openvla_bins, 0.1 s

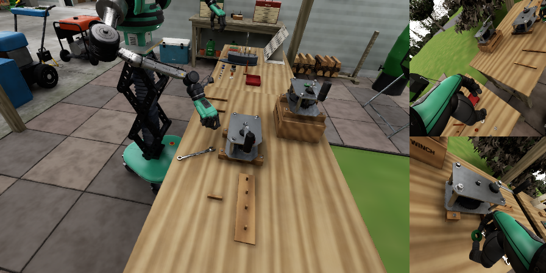R 18 -39 910, -5 78 62, 71 47 -53, 12, tips 17 28 107, 18 64 108, 7 45 62, -10 42 56, -22 42 51. L 76 -673 1295, -5 78 62, -82 -39 43, 36, tips 15 -22 124, 24 -72 125, 7 -73 125, -10 -40 66, -21 -39 60. Base. Camera 1447, 5 -78 -62

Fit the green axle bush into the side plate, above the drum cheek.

125 127 122 128 136 134 0 128 128 128 128 128 128 128 128 128 128 128 128 128 128 128 128 128 128 128 128 128 94 128 128 128 128 128 128 128 128 128 128 128 128 128 128 128 128 128 128
